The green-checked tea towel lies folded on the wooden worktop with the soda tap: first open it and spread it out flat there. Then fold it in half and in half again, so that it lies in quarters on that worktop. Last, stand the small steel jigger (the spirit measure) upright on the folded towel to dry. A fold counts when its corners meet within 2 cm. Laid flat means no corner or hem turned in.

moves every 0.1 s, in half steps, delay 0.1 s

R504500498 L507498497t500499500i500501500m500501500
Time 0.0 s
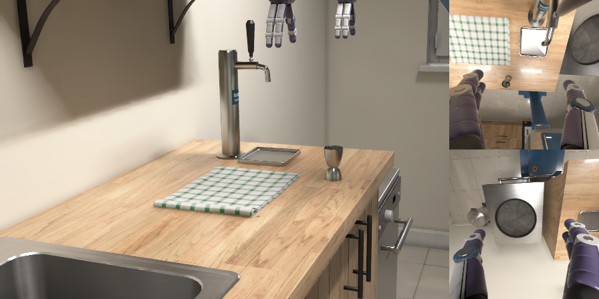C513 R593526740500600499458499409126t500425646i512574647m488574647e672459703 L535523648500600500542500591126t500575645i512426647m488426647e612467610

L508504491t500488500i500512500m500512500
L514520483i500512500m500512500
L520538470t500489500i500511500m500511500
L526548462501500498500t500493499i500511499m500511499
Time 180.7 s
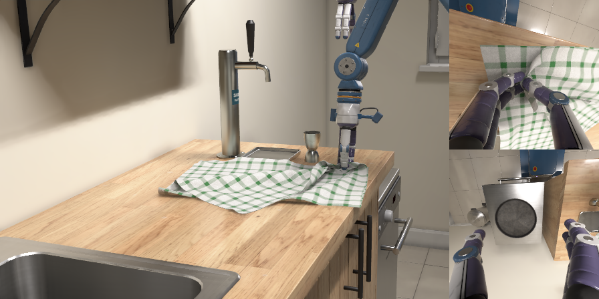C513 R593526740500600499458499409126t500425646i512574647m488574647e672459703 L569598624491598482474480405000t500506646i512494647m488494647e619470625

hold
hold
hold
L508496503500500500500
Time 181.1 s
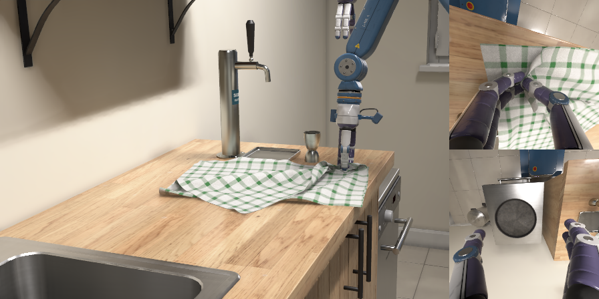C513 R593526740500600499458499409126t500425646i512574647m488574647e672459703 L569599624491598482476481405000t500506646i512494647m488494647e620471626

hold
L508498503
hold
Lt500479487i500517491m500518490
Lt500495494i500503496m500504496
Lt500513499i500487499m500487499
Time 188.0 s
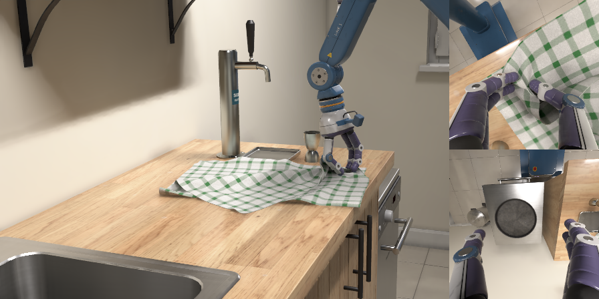C513 R593526740500600499458499409126t500425646i512574647m488574647e672459703 L568600617519598488420508441019t500517641i512484643m488478644e599473600

L506496502502498497500m500499501
L506498499502498497500t500502501
L504498498t500501501i500500501
L504498498501500498500
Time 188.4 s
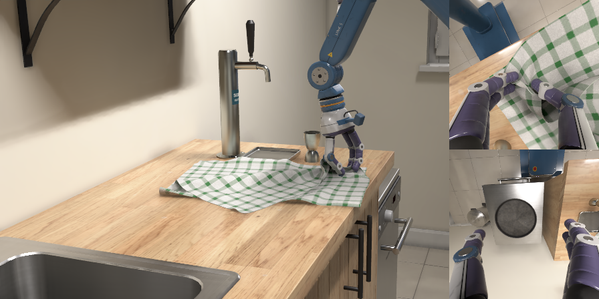C513 R593526740500600499458499409126t500425646i512574647m488574647e672459703 L569600618521597490420510440023t500521644i512483645m488478646e599473600

Lt500501501i500499501
hold
L502498497
hold
hold
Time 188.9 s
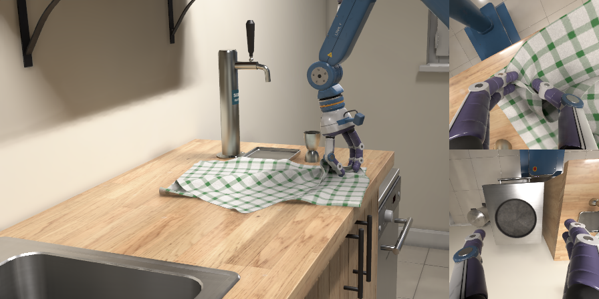C513 R593526740500600499458499409126t500425646i512574647m488574647e672459703 L569600618521597490420511440025t500522645i512483646m488478646e599473600

L502500494
hold
hold
L503498495
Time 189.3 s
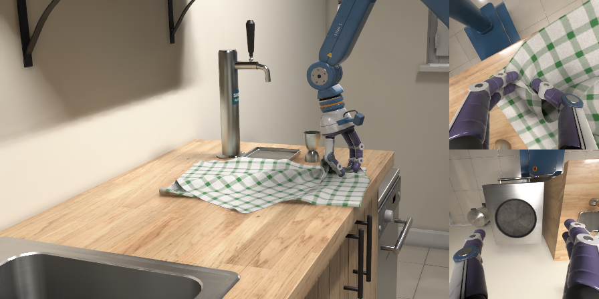C513 R593526740500600499458499409126t500425646i512574647m488574647e672459703 L569600618521597490421511440024t500521645i512483646m488478646e598473599

L502496497t500502500i500498500m500498501
L502494497t500506501i500493501m500495501
L502492497t500509500i500489500m500493500
L503488495501500503500i500489500m500494500
L503482495503498507500
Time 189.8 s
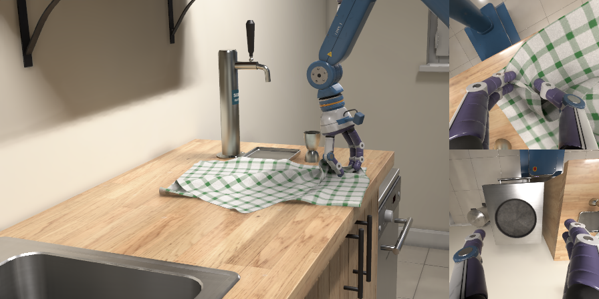C513 R593526740500600499458499409126t500425646i512574647m488574647e672459703 L569599617521597490421511440034t500526646i512477647m488474647e599473599

L502470494507498512500
L503458492509496518500
L501450488510494521500
L497448483510492521500
